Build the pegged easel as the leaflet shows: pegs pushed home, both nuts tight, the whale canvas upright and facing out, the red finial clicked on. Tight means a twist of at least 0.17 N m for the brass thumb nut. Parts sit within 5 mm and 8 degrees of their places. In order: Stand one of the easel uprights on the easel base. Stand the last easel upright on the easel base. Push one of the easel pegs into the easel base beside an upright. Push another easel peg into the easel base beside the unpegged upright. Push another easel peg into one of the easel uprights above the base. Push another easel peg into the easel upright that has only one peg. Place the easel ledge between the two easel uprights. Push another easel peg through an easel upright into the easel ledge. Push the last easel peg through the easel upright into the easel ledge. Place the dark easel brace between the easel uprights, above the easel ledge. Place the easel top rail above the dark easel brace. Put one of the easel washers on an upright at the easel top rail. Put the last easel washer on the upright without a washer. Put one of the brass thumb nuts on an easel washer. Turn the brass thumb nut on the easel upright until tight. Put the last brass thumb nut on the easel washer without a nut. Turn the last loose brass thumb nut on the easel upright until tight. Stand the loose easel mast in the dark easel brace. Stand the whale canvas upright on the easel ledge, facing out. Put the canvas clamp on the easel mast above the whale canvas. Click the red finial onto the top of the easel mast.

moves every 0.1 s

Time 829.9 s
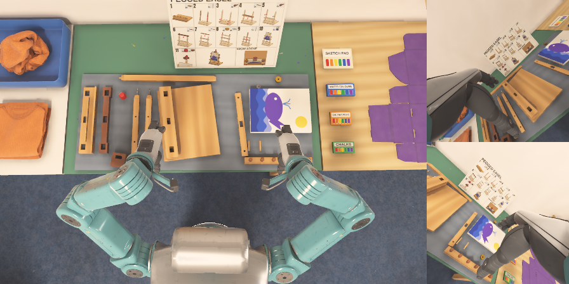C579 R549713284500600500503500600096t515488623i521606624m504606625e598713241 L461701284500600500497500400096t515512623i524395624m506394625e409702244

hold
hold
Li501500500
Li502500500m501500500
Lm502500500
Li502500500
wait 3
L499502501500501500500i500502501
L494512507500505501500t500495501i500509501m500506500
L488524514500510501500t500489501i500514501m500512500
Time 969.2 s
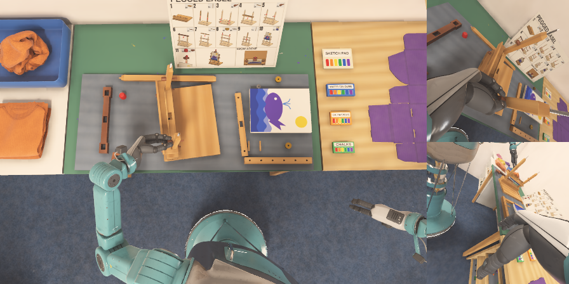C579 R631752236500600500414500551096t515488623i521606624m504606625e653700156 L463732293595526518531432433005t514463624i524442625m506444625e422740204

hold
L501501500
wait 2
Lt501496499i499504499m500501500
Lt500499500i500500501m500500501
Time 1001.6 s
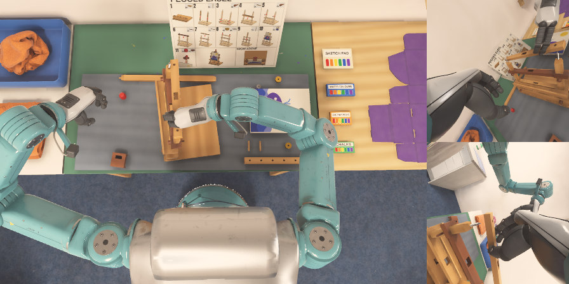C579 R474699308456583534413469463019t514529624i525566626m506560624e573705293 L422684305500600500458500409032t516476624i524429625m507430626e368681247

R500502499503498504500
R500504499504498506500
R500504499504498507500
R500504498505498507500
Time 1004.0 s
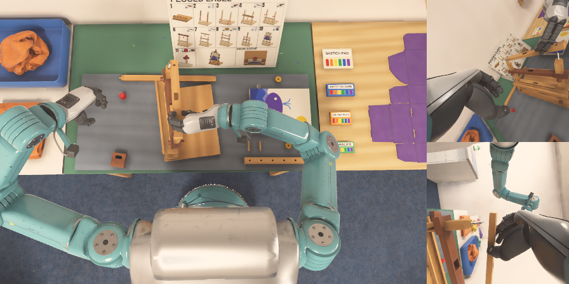C579 R474699307438565544422457454019t516528624i524567626m506557623e580717286 L422684305500600500458501409032t516476624i524429625m507430626e368681247

L527501507505511496500
L536500510505515495500
L539499511504516495500t500503500i500498500m500497500
L539498512502517496500i500497500
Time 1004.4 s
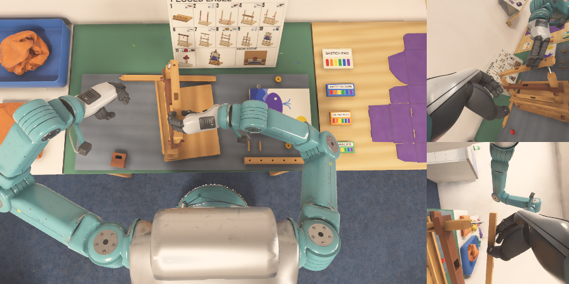C579 R474699307438565544422457454019t516528624i524567626m506557623e580717286 L438684310507600506440509421034t515477624i524428625m507429626e372684256

L538497513501518498500
L536497514499518499500i500499500
L533498515498518500500
L531500516497517501500
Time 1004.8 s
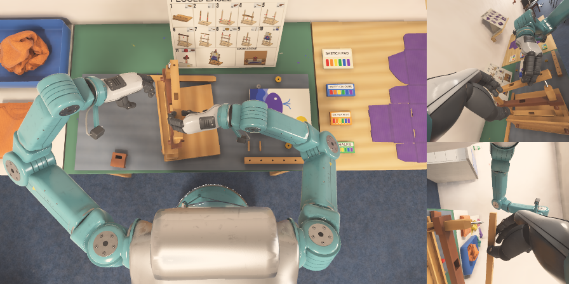C579 R474699307438565545422457454019t516528624i524567626m506557623e580717286 L452683315509600501421508439037t515479624i524427625m507427626e382685272

L529502516496517502500
L527505516495517503500
L525507515495517504500
L524509513495516504500
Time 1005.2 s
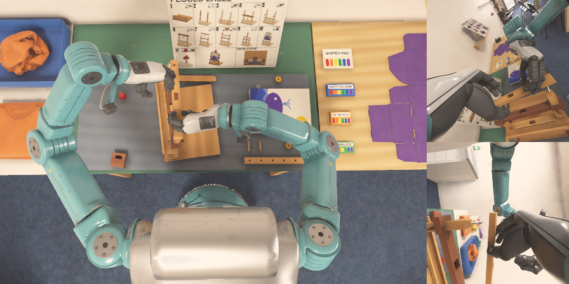C579 R474699307438565545422457454019t516528624i524567626m506557623e580717286 L464685322504600492408500460037t515479624i524427625m507427626e395684284

L523511512495516505500
L520513510494515505500
L518515508494515505500
L513518506494515506500e523496511
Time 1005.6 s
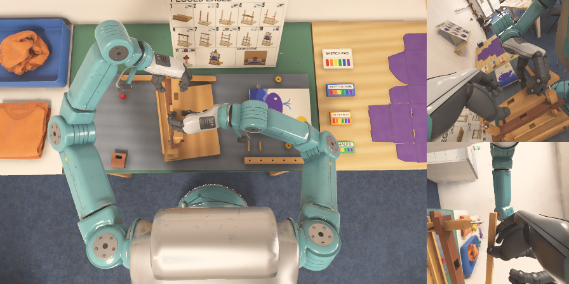C579 R474699307438565544422457454019t516528624i524567626m506557623e580717286 L472691325494598483402491482037t515479624i524427625m507427626e408683291

L509517503494514505500e518494508
L505511501496508503500e510496504
L502504500499503501500
hold
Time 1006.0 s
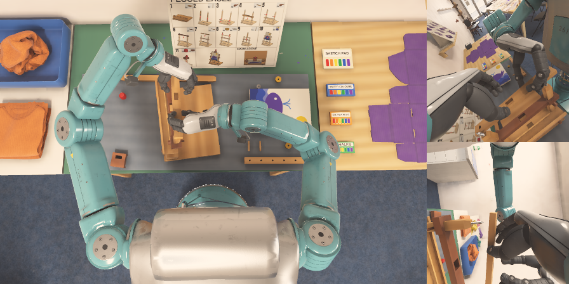C579 R474699307438565544422457454019t516528624i524567626m506557623e580717286 L473695325488597480401486493037t515479624i524427625m507427626e413682293

L499500500
hold
hold
L499507499500500501500
L498513498500500502500
